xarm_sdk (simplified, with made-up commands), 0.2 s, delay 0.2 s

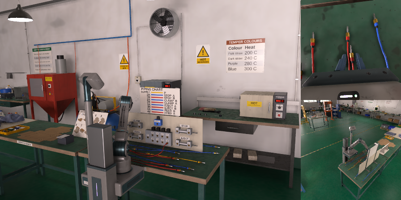R 451 371 856, 1 50 -86, 100 -2 0, 28. Base. Camera -1316 -1062 1625, 85 50 -16, 50 -87 -3
arm.set_servo_cartesian([451.4, 371.5, 856.1, 180.0, -30.1, 88.9])
arm.set_gripper_position(219)
base.move(0.0, 0.0, 0.0)

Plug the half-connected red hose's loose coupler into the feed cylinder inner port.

arm.set_servo_cartesian([453.0, 372.0, 849.8, 180.0, -30.1, 88.9])
base.move(-0.1, 0.0, 0.0)
